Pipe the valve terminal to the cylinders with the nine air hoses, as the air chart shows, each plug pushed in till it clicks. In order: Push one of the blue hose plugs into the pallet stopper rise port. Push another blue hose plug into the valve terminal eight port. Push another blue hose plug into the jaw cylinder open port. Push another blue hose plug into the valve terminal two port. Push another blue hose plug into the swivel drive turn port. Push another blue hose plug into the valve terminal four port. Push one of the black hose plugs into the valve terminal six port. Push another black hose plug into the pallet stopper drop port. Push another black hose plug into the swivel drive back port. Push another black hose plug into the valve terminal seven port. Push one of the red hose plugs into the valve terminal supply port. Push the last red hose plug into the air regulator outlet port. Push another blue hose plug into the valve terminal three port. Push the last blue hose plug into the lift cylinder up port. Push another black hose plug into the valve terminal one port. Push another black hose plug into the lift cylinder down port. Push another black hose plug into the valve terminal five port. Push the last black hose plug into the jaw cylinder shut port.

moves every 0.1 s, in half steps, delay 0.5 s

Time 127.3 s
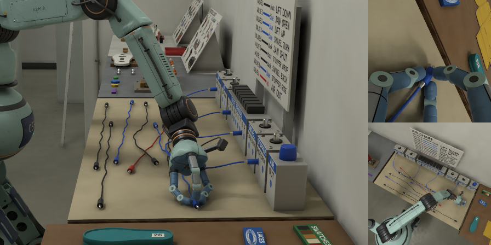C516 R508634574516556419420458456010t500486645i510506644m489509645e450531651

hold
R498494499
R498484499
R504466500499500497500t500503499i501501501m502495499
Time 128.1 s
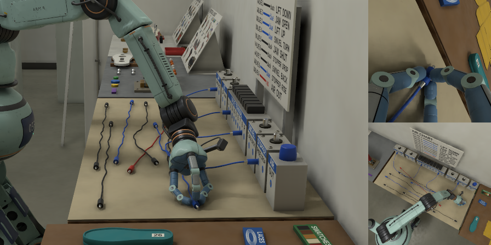C516 R508634574516556419420458456009t500486646i508504643m488508646e450531651

R548452537504506467500
R544452539504506467500
R541452540504506467500
R543450544504506467500
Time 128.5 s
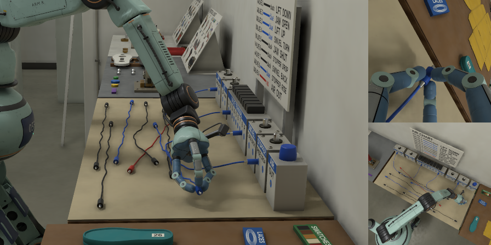C516 R511623576519555419416466457012t500485646i511506644m487508646e448522654

R543454548505506470500
R547464553505504470500
R548478556503504469500
R546494562503506473500
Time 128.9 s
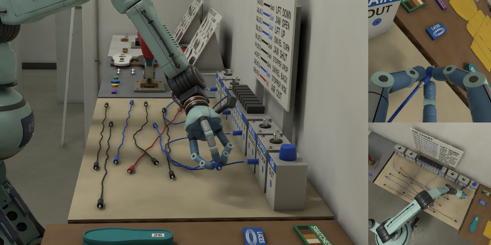C516 R522611585529552419409490461012t500485646i511506644m487508646e448516660

R542508562502504478500
R541522544502502482500
R542530524501502487500
R531526508
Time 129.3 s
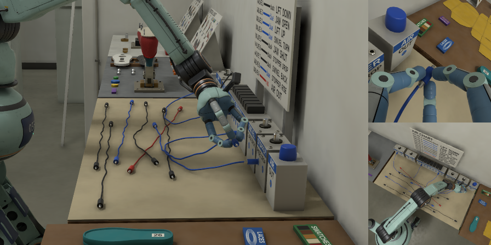C516 R532602596537547420407513465012t500485646i511506644m487508646e449514667

R518516502499500497500
R507506500
hold
hold
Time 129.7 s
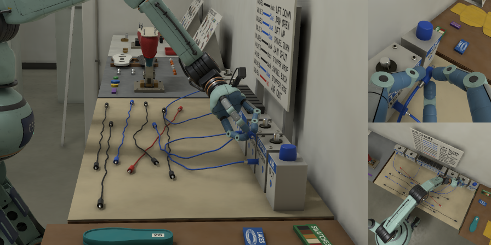C516 R540604606541542419409527468012t500485646i511506644m487508646e452518671

hold
R502502501
R505506503
R506506502
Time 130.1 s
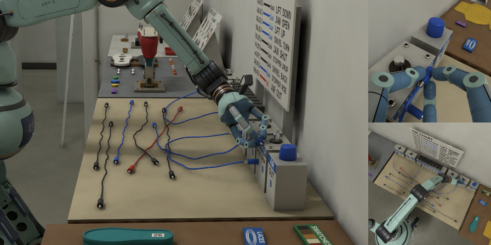C516 R545608607542541419410530468012t500485646i511506644m487508646e455525672

R508506503
R509506501
R509506501
R507504500i498499500
R506506502i496498499m502496498
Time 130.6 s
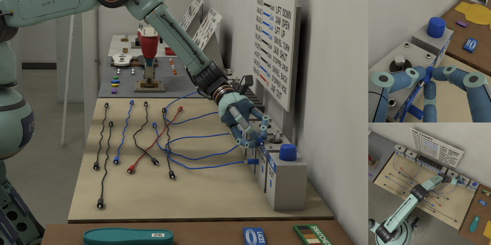C516 R545608607542541419410530468012t500485646i511506644m488509646e455526672

Rm503496498
Rt500503499i494497498m506497497
hold
hold
